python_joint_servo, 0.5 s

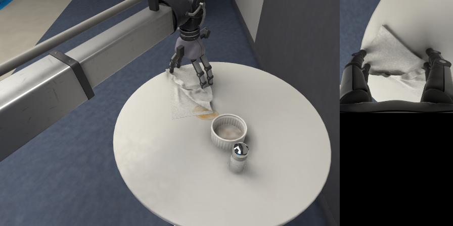R joints -51 240 235 1 -90 95, 641 750 15, -2 1 -100, 73 -68 -2, 126, tips 18 -74 146, 18 73 146, -18 75 146, -18 -74 146. Torso joints 680. Camera 629 147 492, -9 67 -74, 99 2 -10
arm.servo_j([-0.898, 0.240, 0.235, 0.021, -1.572, 1.651])
arm.gripper.move(0.126)
arm.move_thumb(0.018, -0.074, 0.146)
arm.move_index(0.018, 0.073, 0.146)
arm.move_middle(-0.018, 0.075, 0.146)
arm.move_ring(-0.018, -0.074, 0.146)
torso.move(0.680)

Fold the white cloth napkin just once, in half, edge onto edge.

arm.servo_j([-0.896, 0.240, 0.235, 0.028, -1.570, 1.649])
arm.move_thumb(0.018, -0.074, 0.147)
arm.move_index(0.018, 0.074, 0.147)
arm.move_middle(-0.018, 0.074, 0.147)
torso.move(0.720)
